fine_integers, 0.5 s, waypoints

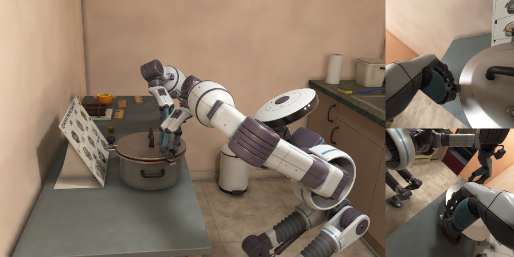R 536 -395 183, 0 0 -100, 1 100 0, 25, tips 21 35 153, 34 80 154, 8 82 154. L 625 -111 181, 0 0 -100, -87 -50 0, 27, tips 21 -32 153, 34 -80 154, 9 -80 155. Base. Camera 1144 1121 762, -41 -84 -34, -90 43 4
53551,-39469,18268,96,31414,-31,2490,2116,3549,15299,3378,7993,15416,824,8165,15409,62525,-11071,18098,-27184,15701,-4,2718,2127,-3200,15316,3352,-7959,15438,909,-7958,15454,0,0,0

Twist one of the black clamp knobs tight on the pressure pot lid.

53551,-39469,18068,11977,29090,-29,1074,2280,5704,14680,3177,7014,15137,800,7096,15027,62547,-11071,18092,-19272,24891,7,1061,2328,-5688,14620,3261,-6968,15159,808,-6801,15008,-86,25,-1
